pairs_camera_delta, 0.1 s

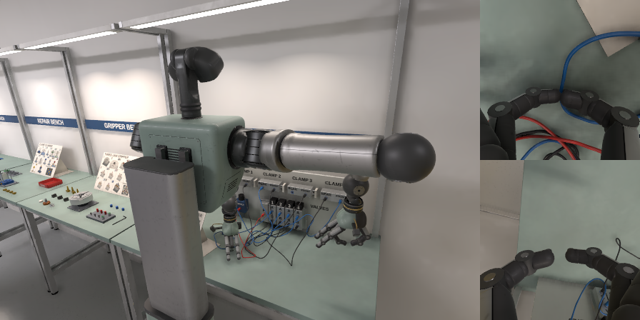R 375 294 900, 6 92 38, -99 0 16, 12, tips 0 -16 129, 23 102 129, 0 14 131, -23 103 129. L -44 431 1263, 3 98 18, -16 -18 97, 0, tips 0 9 128, 23 -102 129, 0 -6 131, -23 -103 129. Base. Camera 793, -5 -95 -31

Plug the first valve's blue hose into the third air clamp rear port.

R: position x=+0 y=+0 z=+0 grip=-1 thumb thumb_x=+0 thumb_y=+0 thumb_z=+0 index index_x=+0 index_y=+0 index_z=+1 middle middle_x=+0 middle_y=+0 middle_z=+0 ring ring_x=+0 ring_y=+0 ring_z=+0 | L: position x=-1 y=+4 z=+0 rotation rx=-0.2 ry=-0.1 rz=+0.2 thumb thumb_x=+0 thumb_y=-4 thumb_z=-2 index index_x=+0 index_y=+4 index_z=+3 middle middle_x=+0 middle_y=+10 middle_z=-6 ring ring_x=+0 ring_y=+4 ring_z=+4 | base forward=+0 left=+0 turn_left=+0.0
